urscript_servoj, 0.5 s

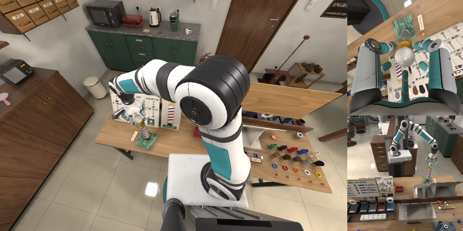R joints -53 21 102 0 58 54, 372 422 351, 0 0 -100, 100 0 0, 73, tips 0 -45 147, 42 -14 146, 26 36 147, -26 36 147, -43 -14 147. Torso joints 804. Base. Camera 11 192 936, 54 2 -84, 3 -100 0
servoj([-0.9332, 0.3581, 1.7780, -0.0025, 1.0057, 0.9374])
rq_move(136)
set_thumb([0.000, -0.045, 0.147])
set_index([0.042, -0.014, 0.146])
set_middle([0.026, 0.036, 0.147])
set_ring([-0.026, 0.036, 0.147])
set_little([-0.043, -0.014, 0.147])
set_torso([0.804])
set_base([0.000, 0.000, 0.0000])

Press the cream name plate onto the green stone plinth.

servoj([-0.9904, 0.4311, 1.5785, -0.0021, 1.1326, 1.0756])
rq_move(137)
set_index([0.043, -0.014, 0.146])
set_middle([0.026, 0.036, 0.146])
set_base([0.000, 0.000, 0.0002])
